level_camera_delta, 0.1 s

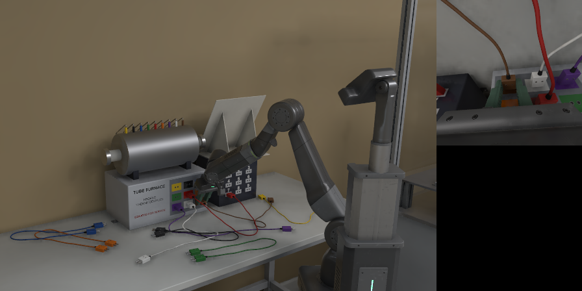R -57 719 1847, -29 87 40, -82 -1 -58, 24. Base. Camera 781, 0 25 97, 100 -1 0

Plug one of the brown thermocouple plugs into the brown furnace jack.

R502500498501500501476 B500500500
